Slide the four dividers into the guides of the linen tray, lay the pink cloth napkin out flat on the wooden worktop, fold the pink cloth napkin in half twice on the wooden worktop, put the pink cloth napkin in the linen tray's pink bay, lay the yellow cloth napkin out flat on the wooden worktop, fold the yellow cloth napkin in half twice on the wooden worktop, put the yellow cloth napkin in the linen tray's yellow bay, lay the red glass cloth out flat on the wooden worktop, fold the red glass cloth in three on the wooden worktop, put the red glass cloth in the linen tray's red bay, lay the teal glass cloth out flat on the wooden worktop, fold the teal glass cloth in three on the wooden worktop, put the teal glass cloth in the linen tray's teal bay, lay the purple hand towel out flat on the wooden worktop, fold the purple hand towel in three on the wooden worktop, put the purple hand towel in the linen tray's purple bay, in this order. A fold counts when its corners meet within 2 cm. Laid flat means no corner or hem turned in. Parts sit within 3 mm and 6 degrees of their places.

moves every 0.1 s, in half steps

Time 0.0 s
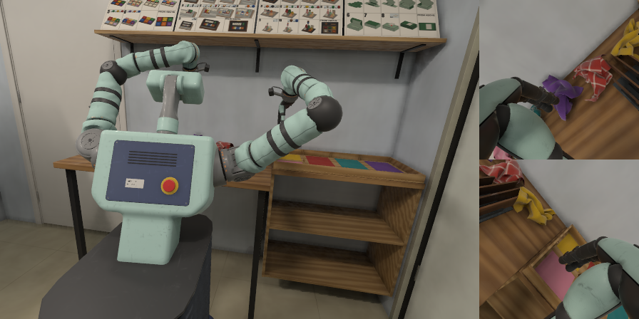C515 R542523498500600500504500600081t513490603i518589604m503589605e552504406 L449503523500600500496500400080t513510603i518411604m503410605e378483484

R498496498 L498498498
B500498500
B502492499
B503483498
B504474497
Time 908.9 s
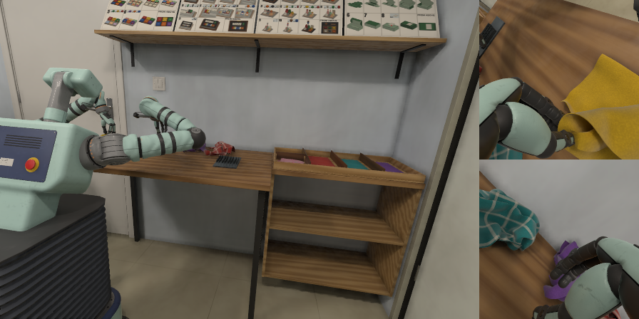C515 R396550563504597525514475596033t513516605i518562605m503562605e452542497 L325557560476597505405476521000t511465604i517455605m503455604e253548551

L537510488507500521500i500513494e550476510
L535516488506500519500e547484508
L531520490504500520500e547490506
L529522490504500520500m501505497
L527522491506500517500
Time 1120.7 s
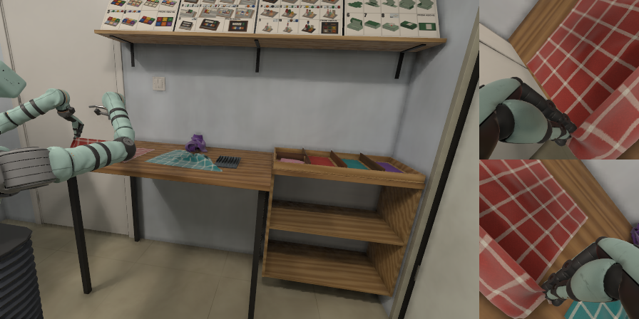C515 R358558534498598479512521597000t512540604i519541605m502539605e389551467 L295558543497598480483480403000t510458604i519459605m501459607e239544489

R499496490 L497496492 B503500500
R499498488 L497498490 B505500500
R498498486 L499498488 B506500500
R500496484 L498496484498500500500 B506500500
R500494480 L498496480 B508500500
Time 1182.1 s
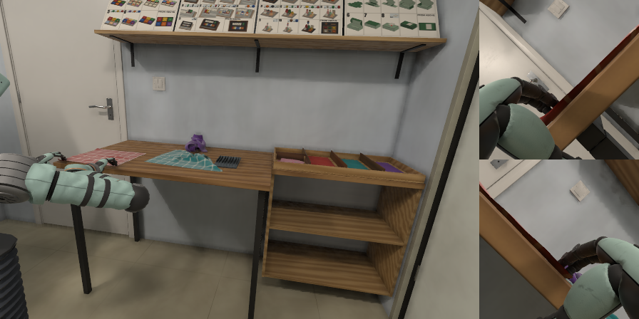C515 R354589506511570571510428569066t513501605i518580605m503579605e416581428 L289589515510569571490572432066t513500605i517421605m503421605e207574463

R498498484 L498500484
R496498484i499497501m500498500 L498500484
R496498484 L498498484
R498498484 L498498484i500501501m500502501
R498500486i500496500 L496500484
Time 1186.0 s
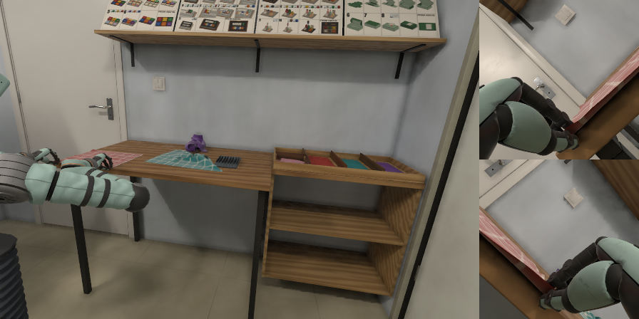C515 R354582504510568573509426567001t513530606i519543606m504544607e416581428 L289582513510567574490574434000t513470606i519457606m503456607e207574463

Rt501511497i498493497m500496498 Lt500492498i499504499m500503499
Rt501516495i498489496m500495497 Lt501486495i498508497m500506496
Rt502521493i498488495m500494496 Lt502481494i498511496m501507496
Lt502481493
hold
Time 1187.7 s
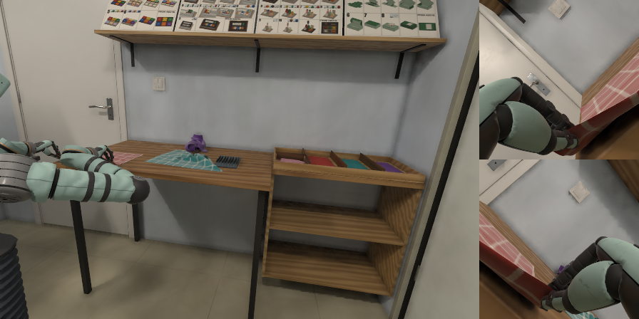C515 R354574507510575565511434575000t510530606i514543605m502543606e414576433 L290574516509575565489566425000t512469606i518458605m504456607e208569466

R502466514480500504500 L502468514480500502500e510464515
R502468518476500503500e489464526 L502468518476500505500
R502470520472500503500 L505470522474500505500
R503470522472498503500 L505470524472502503500
R505474524472498503500 L503472524472502503500
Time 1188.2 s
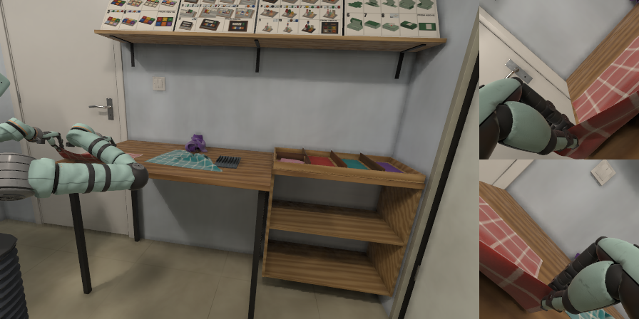C515 R354567512507589545512455588000t510530606i514543605m502542606e411567440 L291567521506589545486545412000t512469606i518458605m504456607e212558470

R505476526472498505500 L505476526472502503500
R503480526472498505500 L507480527472502503500
R503484528472500503500 L505484528472500505500
R504486530474500503500 L505486528472500505500
R504486532474500503500 L504488530474500503500
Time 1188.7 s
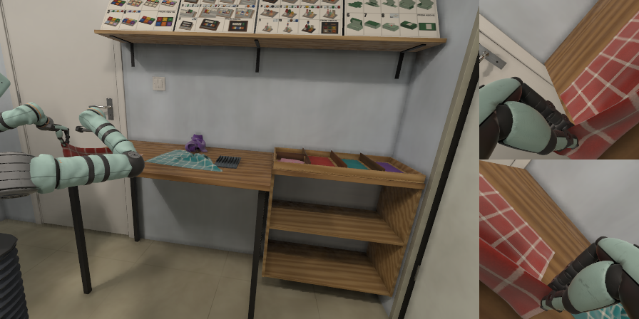C515 R355564519503598522512478597000t510530606i514543605m502542606e405559446 L292564528503598522484522404000t512469606i518458605m504456607e220551474

R502488532472500503500 L504488530474500503500
R502490532472500503500 L504488532474500505500
R504492532474500503500 L504492534474500505500
R504494532474500503500 L504494534472500503500
R504494532474500503500 L504496532474500505500
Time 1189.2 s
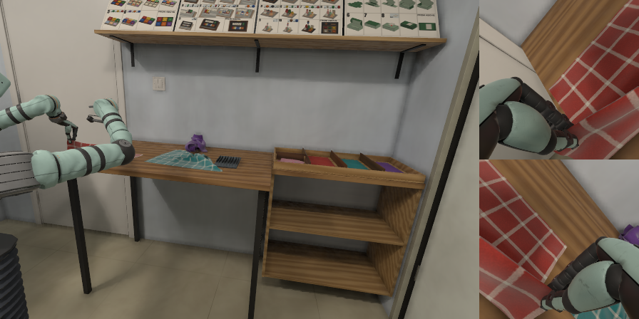C515 R356562528500600495513505599000t511530606i514543605m502542606e394550454 L293562537499600495484495401000t512469606i518458605m504456607e232545477

R503494528480500502500 L505496528480500504500
R502496520488500501500 L504496520486500502500
R501496508494502501500 L501496510
hold
hold
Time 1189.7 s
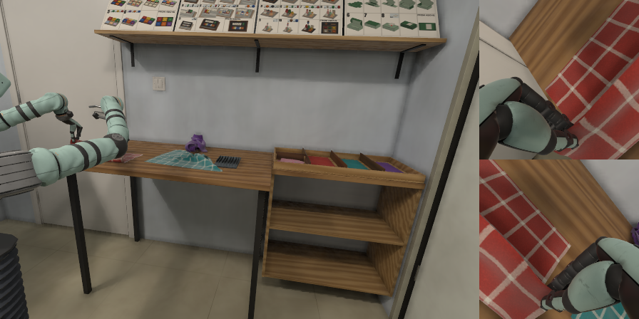C515 R357562533498598483513518598000t511530606i514543605m502542606e386546457 L294562542497599483484483403000t512469606i518458605m504456607e241542478

hold
hold
hold
L500498496
L499498494
hold
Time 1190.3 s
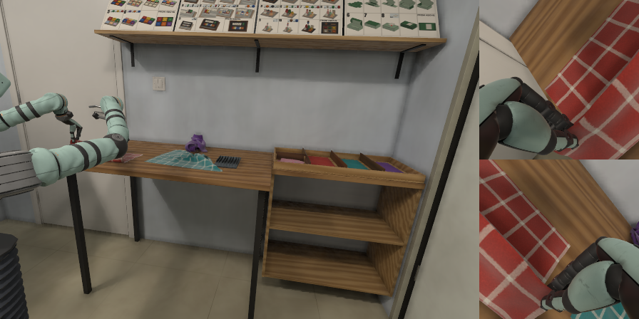C515 R357562533498599483513517598000t511530606i514543605m502542606e386546457 L294562542497599484484483403000t512469606i518458605m504456607e241542478

hold
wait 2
R499498494 L499496494 B501500500
R499498490 L499496490 B502500500
R499498490 L497498490 B503500500
R499496488 L497496488 B505500500
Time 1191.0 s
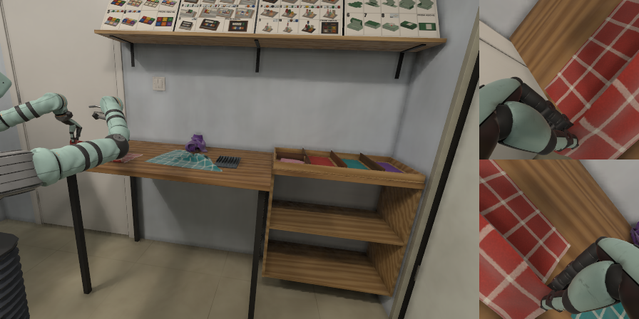C515 R357562532498599483513517598000t511530606i514543605m502542606e387546457 L294563541497599484484483403000t512469606i518458605m504456607e239542479

R498496484 L498496486 B506500500
R498498484 L498498484 B507500500
R498496482 L498496480 B508500500
R495496478 L497496478498500500500 B509500500
R495496476 L495498478 B510500500
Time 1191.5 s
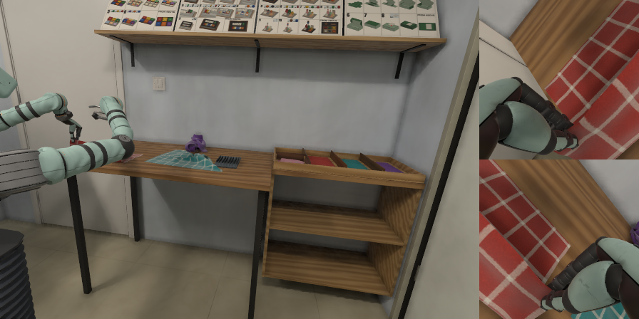C515 R356562532498599483513517598000t511530606i514543605m502542606e391547460 L294562541497599483484483403000t512469606i518458605m504456607e237543483

R497496476 L495498476 B511500500
R497498474 L495496474 B512500500
R495498472 L497496472 B512500500
R497496472 L497496472 B513499500
R496494468 L494494470 B514499500
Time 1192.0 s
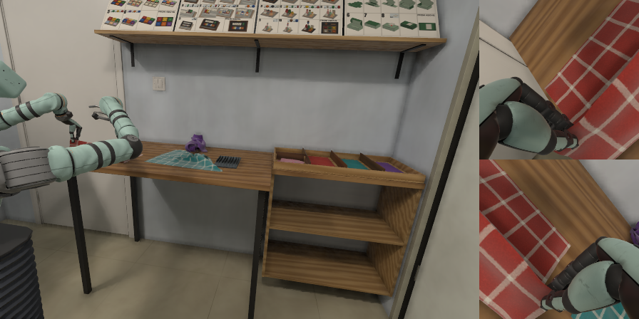C515 R357562532498599483513517598000t511530606i514543605m502542606e397548465 L294562541497599483484483403000t512469606i518458605m504456607e233543488

R496496468 L496496468 B515500501
R494498468 L494498468 B515500500
R494496468 L494498468 B516500500
R496496466 L496496466 B516500500
R496496466 L496496466 B516500500
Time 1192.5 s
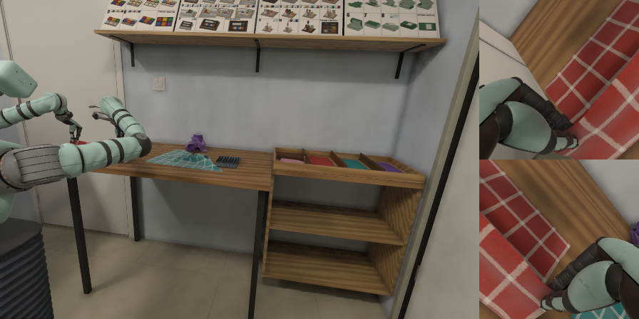C515 R357562532498599483513517598000t511530606i514543605m502542606e404547470 L294563541497599483484483403000t512469606i518458605m504456607e228542495

R494496464 L494496464 B517500500
R494494464 L494496464 B517500500
R494496466 L494496466 B517500500
R496496464 L496496464 B517500500
R496496464 L496496464 B516500501
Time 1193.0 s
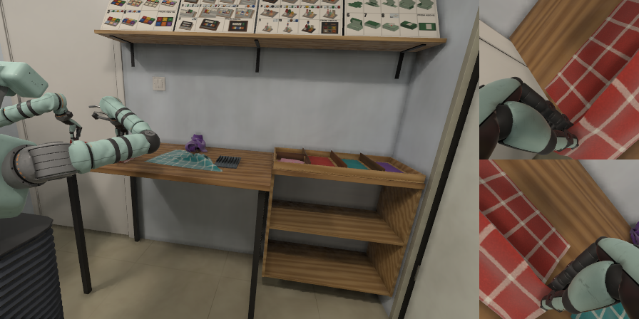C515 R357562532498599483513517598000t511530606i514543605m502542606e410544476 L294563541497599483484483403000t512469606i518458605m504456607e224540502

R496496466e507504495 L494496466 B516500501
R494496466 L494496466 B516500500
R494498468 L496496468 B516500500
R494496468 L496496468 B516499500
R496496468 L494496468 B515499500
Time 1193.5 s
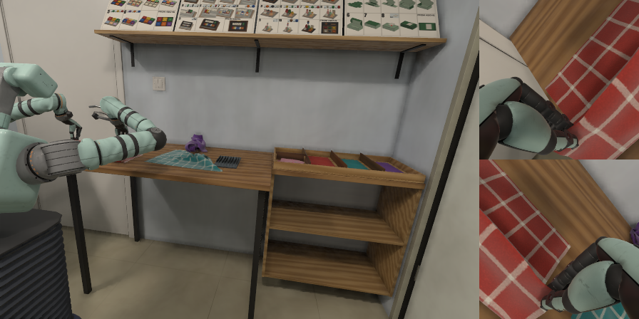C515 R356562533498599483513517598000t511530606i514543605m502542606e414543482 L294562542497599483484483403000t512469606i518458605m504456607e221537509

R496496468 L496496470e494504497 B514500500
R494496470 L496496470 B513500500
R495496472 L495496472 B513500500
R497498474 L495498474 B512500500
R497496478 L497498476 B511500500
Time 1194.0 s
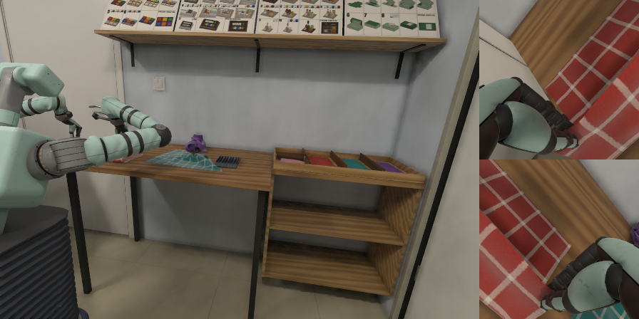C515 R356562532498599483513517598000t511530606i514543605m502542606e418540487 L294562542497599483484483403000t512469606i518458605m504456607e220536514

R497496478 L497496478 B511500500
R495496478 L497494478 B510500500
R496496482 L498498482 B508500500
R498496484 L498498484 B507500500
R498496484e500508502 L496494484 B506500500
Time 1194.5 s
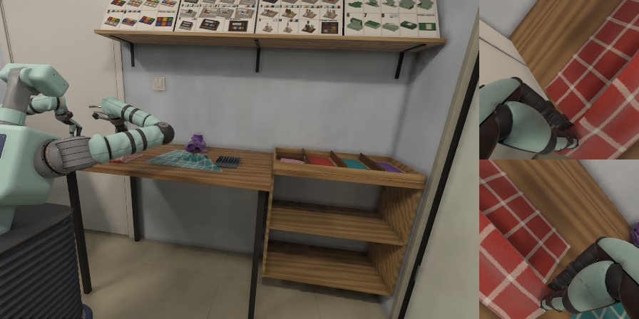C515 R357562533498599483513517598000t511530606i514543605m502542606e420538490 L294562542497599483484483403000t512469606i518458605m504456607e219534518

R499496488 L499496488 B505500500
R499496490 L499498492 B504500500
R499496492 L499496492 B503500500
hold
R498496496
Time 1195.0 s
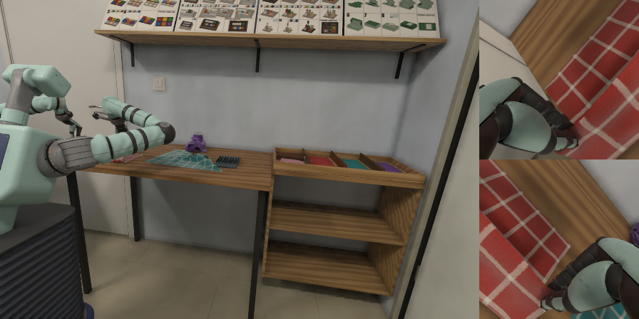C515 R357562533498599483513517598000t511530606i514543605m502542606e421538492 L294562542497598483484483403000t512469606i518458605m504456607e219533520

hold
hold
hold
R501498508496500500500 L501498508496500500500
R504500518490500501500 L502500518490500501500
R505502528484500502500 L503502526484500502500
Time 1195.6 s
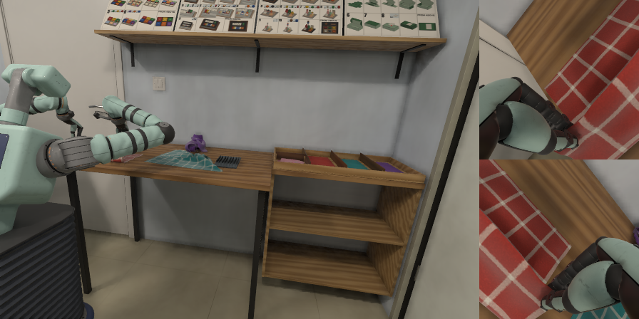C515 R357562535498598479513521597000t511530606i514543605m502542606e420538493 L294563544496598479484479404000t512469606i518458605m504456607e220534520

R506502532480500502500 L504500530482500502500
R506500534480500504500 L504498534480500504500
R506502534480500504500 L504500534480500504500
R506502534480500502500 L504500536480500502500
R506502536480500502500 L504504536482500502500
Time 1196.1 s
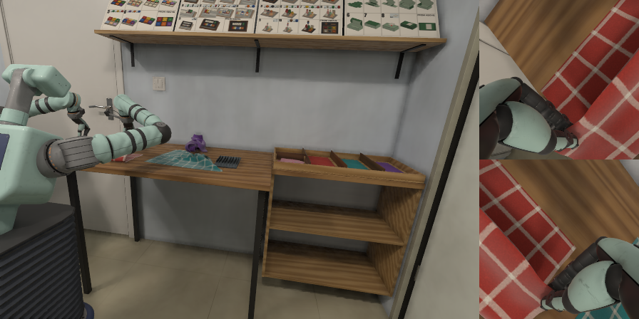C515 R358564544495591460512541591000t511530606i514543605m502542606e414539497 L295563553493591460485460410000t512469606i518458605m504456607e227534524

R506508534482500502500 L504508534482500504500
R506514532482500502500 L504512532482500504500
R506516532482500502500e465520524 L504514532484500502500
R506516530484500502500 L504516532484500502500
R503516526484500502500 L506518530482500504500
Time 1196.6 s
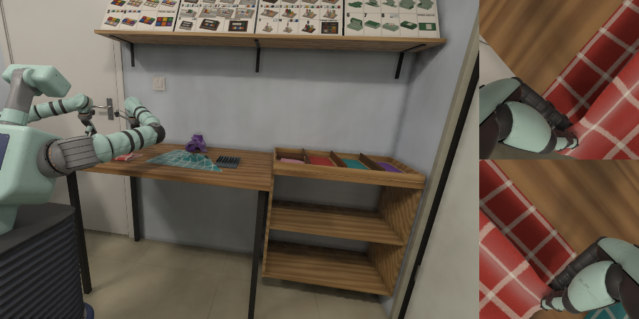C515 R360568553492582443511557581000t511530606i514543605m502542606e406541503 L296568562491583444486444419000t512469606i518458605m504456607e236536527

R503514524484500502500 L505516526484500504500
R503510522488500501500 L503512522488500501500
R502508516492500501500 L502510516492500501500
R501504508 L501504506
L500498498500500500500
